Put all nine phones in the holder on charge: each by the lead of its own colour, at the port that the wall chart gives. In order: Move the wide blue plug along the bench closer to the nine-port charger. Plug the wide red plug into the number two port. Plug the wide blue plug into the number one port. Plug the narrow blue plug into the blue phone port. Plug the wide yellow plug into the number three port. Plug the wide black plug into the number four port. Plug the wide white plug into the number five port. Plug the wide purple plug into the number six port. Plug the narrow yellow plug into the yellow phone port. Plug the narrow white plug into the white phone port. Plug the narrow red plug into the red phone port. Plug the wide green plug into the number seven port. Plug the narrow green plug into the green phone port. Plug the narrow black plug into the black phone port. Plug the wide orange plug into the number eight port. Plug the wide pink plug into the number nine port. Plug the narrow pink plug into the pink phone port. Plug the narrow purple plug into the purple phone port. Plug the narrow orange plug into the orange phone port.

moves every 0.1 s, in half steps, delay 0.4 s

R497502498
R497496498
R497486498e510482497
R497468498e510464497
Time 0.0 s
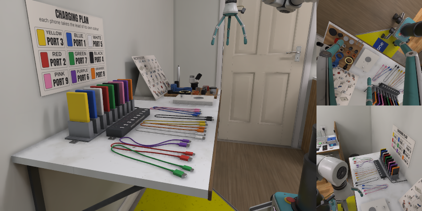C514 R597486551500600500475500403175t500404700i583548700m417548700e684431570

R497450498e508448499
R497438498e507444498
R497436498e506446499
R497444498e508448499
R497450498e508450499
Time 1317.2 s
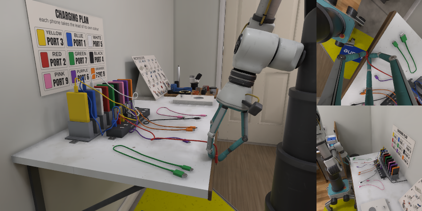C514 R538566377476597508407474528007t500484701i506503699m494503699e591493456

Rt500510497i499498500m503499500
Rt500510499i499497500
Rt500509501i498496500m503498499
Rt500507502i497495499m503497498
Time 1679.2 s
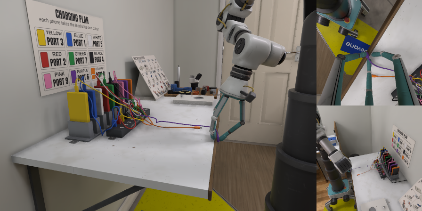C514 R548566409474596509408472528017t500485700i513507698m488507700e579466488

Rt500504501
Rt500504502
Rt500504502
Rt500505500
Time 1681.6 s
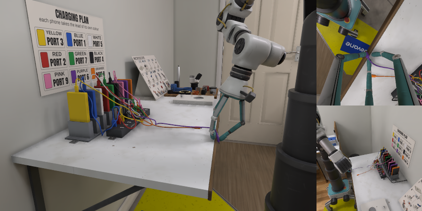C514 R548566409473596509408472528018t500483699i513507698m488507700e578466488

hold
Rt500504501
hold
Rt500506498
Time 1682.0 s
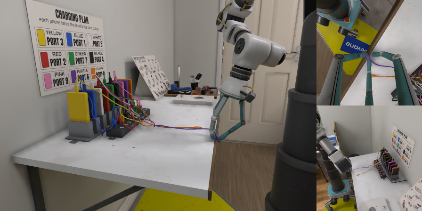C514 R548566409473596509408472528017t500485699i513507698m488507700e578466488

Rt500506497
Rt500504497
Rt500504497
hold
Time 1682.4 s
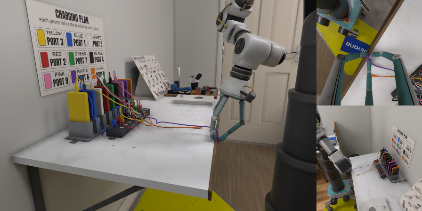C514 R548566409474596509408472528018t500483701i513507698m488507700e578466488

Rt500505498
Rt500505500
Rt500505501
Rt500504502
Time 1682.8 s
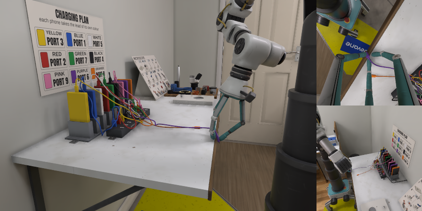C514 R548566409473596509408472528017t500484698i513507698m488507700e578466488

hold
hold
Rt500506497
Rt500504497
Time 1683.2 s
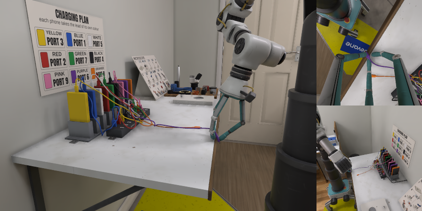C514 R548566409473596509408472528017t500484700i513507698m488507700e578466488

Rt500502497
Rt500503497
Rt500504498
Rt500506499
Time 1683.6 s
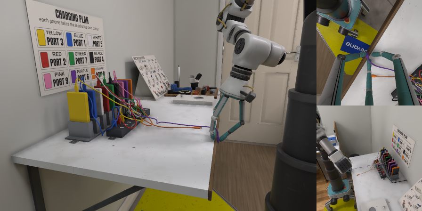C514 R548566409474596509408472528017t500484701i513507698m488507700e578466488

Rt500506501
Rt500504502
Rt500504502
hold
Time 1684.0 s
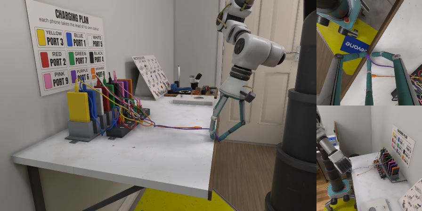C514 R548566409473596509408472528017t500484698i513507698m488507700e578466488

Rt500506498
Rt500504497
Rt500500498
Rt500500498
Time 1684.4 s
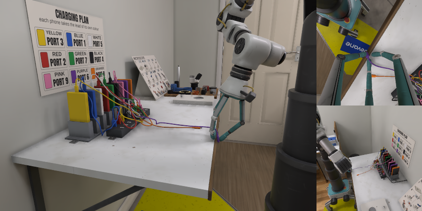C514 R548566409474596509408472528018t500483702i513507698m488507700e578466488

Rt500502497
Rt500505497
Rt500507498
Rt500506501
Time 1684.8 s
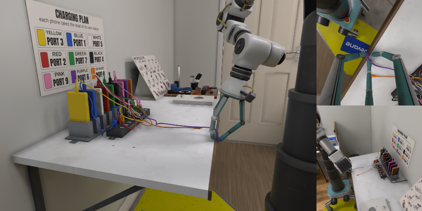C514 R548566409473596509408472528019t500482700i513507698m488507700e578466488

Rt500504502
Rt500504502
hold
Rt500506499
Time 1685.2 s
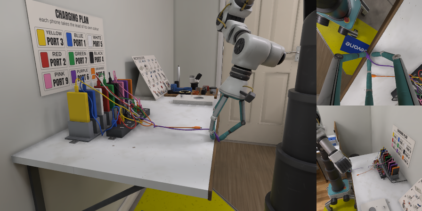C514 R548566409473596509408472528017t500484699i513507698m488507700e578466488

Rt500507497
Rt500505497
Rt500503497
Rt500504497
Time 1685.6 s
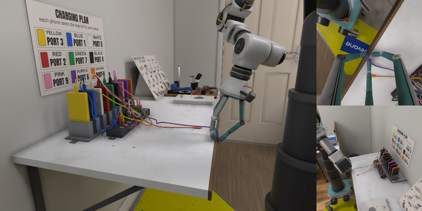C514 R548566409474596509408472528018t500483702i513507698m488507700e578466488

hold
Rt500503499i495497501m507496499
Rt500504501
Rt500504502i495497501
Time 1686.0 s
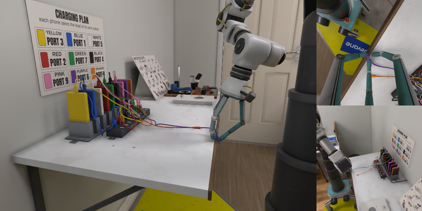C514 R548566409474596509408472528017t500484699i513507698m488507700e578466488

Rt500504502i496498500m506497500
Rt500506500m503499500
Rt500507498m501500500
Rt500506497m499501499
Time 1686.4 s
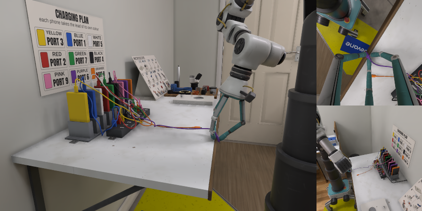C514 R548566409473596509408472528010t500483700i509505699m493504700e578466488

Rt500503498m499501500
Rt500502498m499500500
Rt500503497i498499500
Rt500504497
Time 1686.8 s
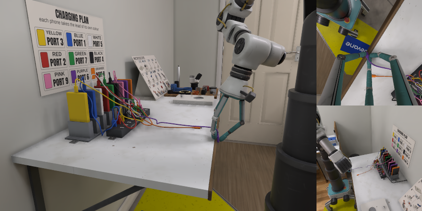C514 R548566409474596509408472528007t500484701i507504700m495503700e578466488

Rt500506498
Rt500507499
Rt500506501i499500499m502499499
R502502501500500503500t500504502i499499499m503498499
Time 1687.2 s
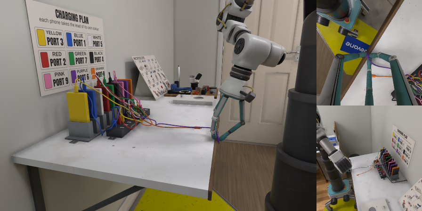C514 R547566409473596509408472528008t500483699i506503700m494504700e578466488

R500504500504500511500e525518494
R500504500504500515500t500506500m501499500
Rt500508497i499500500e530520493
Rt500506497m500501500
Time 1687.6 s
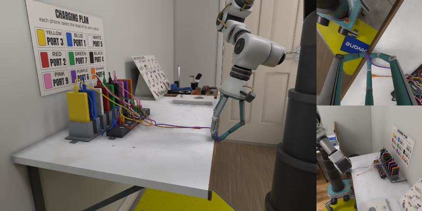C514 R548566409473596509408472528007t500484700i506504700m494504699e579467488

Rt500503497
Rt500504497
R498502503t500506497
Rt500508498
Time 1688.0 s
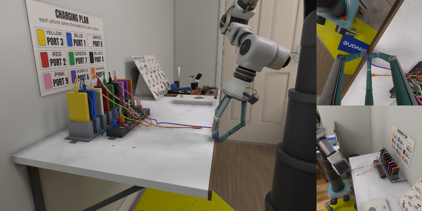C514 R548566409468594510410466527007t500483701i506503700m495503700e583470487

Rt500509498
Rt500508499
Rt500507500m500499500
Rt500499500m503498500
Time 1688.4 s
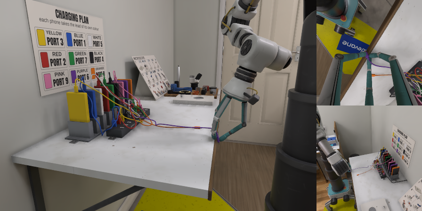C514 R548566409467594510410466527008t500483699i506503700m494504700e584470487

Rt500507497i491494496m509494496
hold
R499502502502500501500m508496496
Ri491496497
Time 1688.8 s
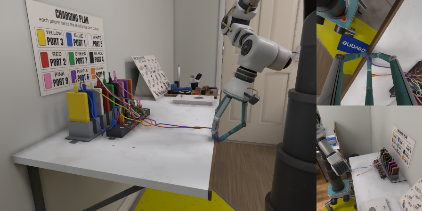C514 R548566409467594510410466527007t500483700i506503700m494503700e584470487

R504502501t500508498
R510500500
R513492500
R510480500
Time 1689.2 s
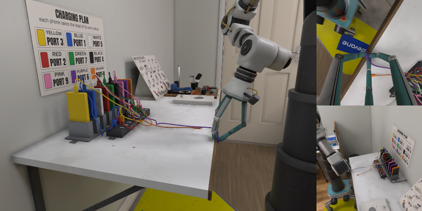C514 R548566409467594511410466527005t500483699i505501699m496501699e584470487

R502464501t500507498i491495496m509495496
R496454502t500508497i489494495m510495495
R495464504t500509497i488494494m512494495
R499482502t500510497i486493494m513493494
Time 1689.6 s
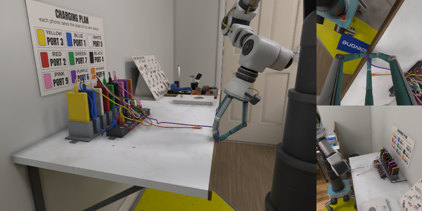C514 R548565409467594511410465527004t500485699i505502699m496502699e585470487

Rt500511497i485492494m514492494
Rt500512496i484491493m515491493
Rt500513496i483490492m517491492
R498498506500498500500t500514495i482490491m518490491e491490506
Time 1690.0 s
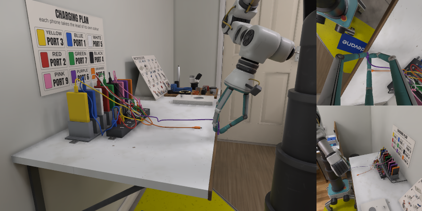C514 R548558409467594511410465527003t500485698i504502699m496502699e585468489

R480482523502488501500t500515495i480489490m520489491e486466522
R460464540504478501500t500516494i479488489m521488489
R445452554504472501500t500517494i478487489m522488489
R441450558506470499500t500518493i476487487m523487488
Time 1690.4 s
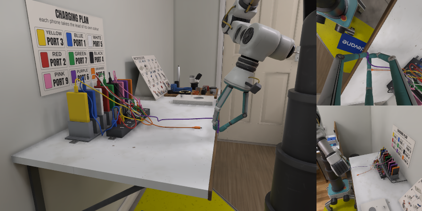C514 R548558409467594511410465527002t500486698i504502699m496502699e585468489

R441448566506466499500t500519493i475486487m524486487
R439446572507462500500t500520493i474485486m526486487e509402554
R439446579507458500500t500520492i473485485m527485485e520396553
R437446585507456500500t500521491i472484484m528484484e530392550
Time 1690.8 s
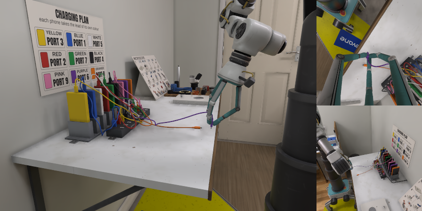C514 R541552416466593509408465515001t500487698i504502699m496502698e583457496

R439448589507454500500t500522491i470483483m529483483e545398544
R439446589507454500500t500523491i469482482m530483483e556414535
R439448589509454502500t500524490i468482481m532482481e555428526
R439446589509454502500t500525490i467481480m533481481
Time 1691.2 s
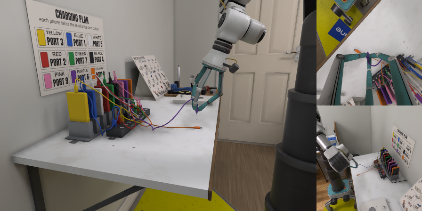C514 R528541430464593504407465489001t500487698i504502699m496502698e587440505

R437448588510454500500t500526489i466480479m534481479
R434448588508454499500t500527489i465480478m535480479
R431450586508454499500t500528488i463479477m536479478
R425452584507454500500t500529487i462478476m537479476
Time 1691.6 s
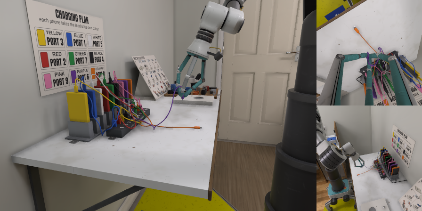C514 R517532444464593498414466462001t500488698i504502699m497502698e596427510

R423456577509456502500t500530487i461478475m538478476
R421462573509460502500t500530486i460477473m539477474
R420466567508462499500t500531486i459476473m540477473e447464498
R417468565508462499500t500532485i458476471m541476472
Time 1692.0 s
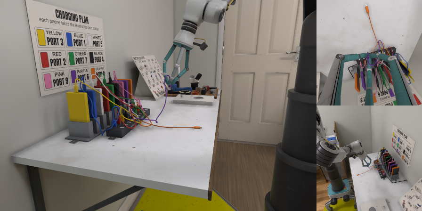C514 R507524457465594493425468442000t500488697i503502699m497502698e600417512

R413468563508464499500t500533485i457475471m542475471
R412470561507464500500t500534484i456475469m543475470
R410474557507466500500t500535483i455474468m544474469
R409478552507470500500m545474468
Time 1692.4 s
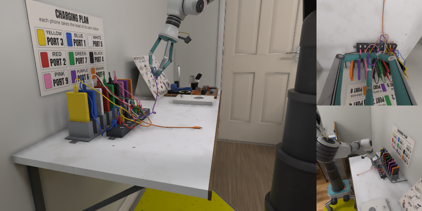C514 R493518470467594489442471424000t500488697i503502699m497502698e594412512

R412488541506476499500e408488476
R416498532504480501500e410494473
R420506523504486501500
R425512517503488502500
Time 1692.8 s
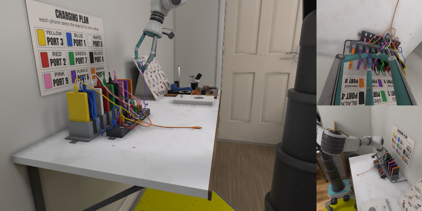C514 R478513480470594486459474412000t500489697i503502699m497502698e582408510

R432518511502492501500
R447528508502494501500
R466534505
R486536502
